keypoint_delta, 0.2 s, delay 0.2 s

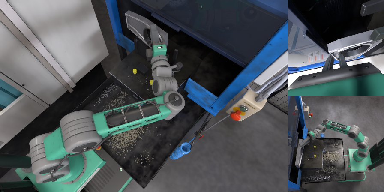R 23 550 548, -14 -6 99, -5 100 5, 19. Camera 1059, -3 91 41, 100 3 0

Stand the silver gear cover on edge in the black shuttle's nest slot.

R511500501491524500493485497
